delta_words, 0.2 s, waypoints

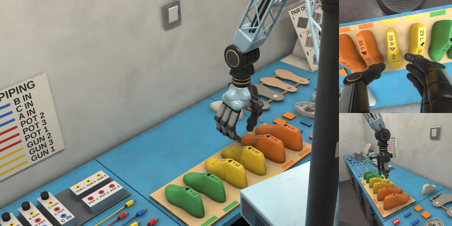R 158 919 1340, -3 100 -1, -88 -3 -48, 54, tips 0 -39 176, 30 30 178, 0 39 178, -30 44 178. Camera 1067, -5 53 85, 100 9 0

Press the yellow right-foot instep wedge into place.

R right 6 down 31 away 2 tipaway 0 open 1t500500500i500500501m500500500r500500500
